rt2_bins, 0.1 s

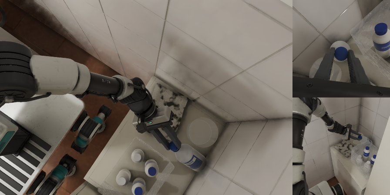R 335 -577 185, -23 -77 -59, -61 59 -53, 32. Camera 325 -462 1094, 11 6 -99, 55 -83 1

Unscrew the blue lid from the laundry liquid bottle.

0 127 130 135 132 128 129 255
